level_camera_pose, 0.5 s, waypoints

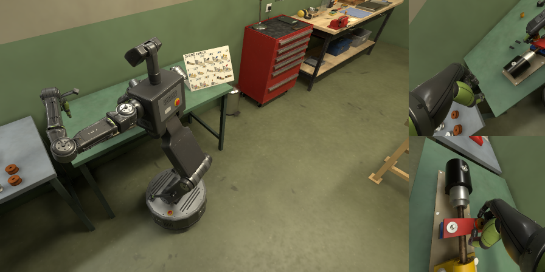R -555 1045 1290, 1 100 1, -99 1 -12, 19, tips 18 23 107, 18 69 108, 6 45 64, -10 42 57, -22 41 52. L -745 824 995, 0 100 0, 49 0 -87, 13, tips 15 -27 124, 15 -67 125, 6 -43 74, -10 -40 66, -21 -39 59. Base. Camera 1980, 0 71 71, 100 0 0
R361761572501600501401501488019t500500500i500500500m500500500r500500500l500500500 L314706499500600500549500413013t500500500i500500500m500500500r500500500l500500500 B500500500

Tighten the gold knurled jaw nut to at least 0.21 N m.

R363761579501600501401501487018t499500500i499501500m500499509r500498508l500499506 L314706498500600500549500413013l501500499 B500500501
